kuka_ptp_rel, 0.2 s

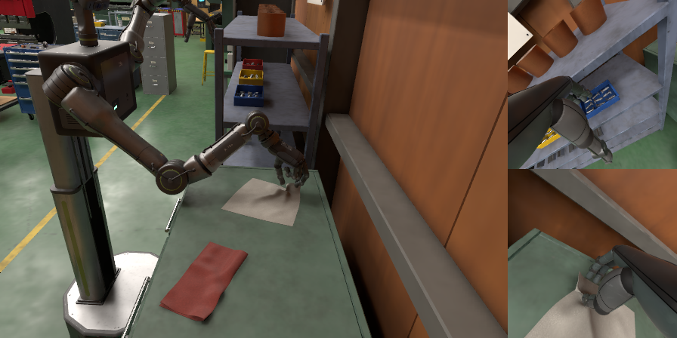R joints 46 15 85 5 -92 19, 814 -273 1129, 6 -1 -100, 98 -17 6, 32, tips 18 31 148, 29 81 149, 7 81 149, -12 48 79, -25 46 71. L joints 42 117 130 111 -78 48, 401 409 1497, 0 0 -100, -100 0 0, 114, tips 18 13 147, 25 -124 148, 5 -125 149, -15 -125 145, -33 -123 122. Torso joints 896. Camera 681 -1287 1707, 0 88 -47, 100 2 5

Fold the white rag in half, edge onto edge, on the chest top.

R: PTP_REL {A1 0.23, A2 -0.37, A3 -2.51, A4 0.13, A5 0.95, A6 -0.19}
R: GRIP(33.8)
L: PTP_REL {A1 0.12, A2 0.01, A3 0.06, A4 0.05, A5 -0.06, A6 0.07}
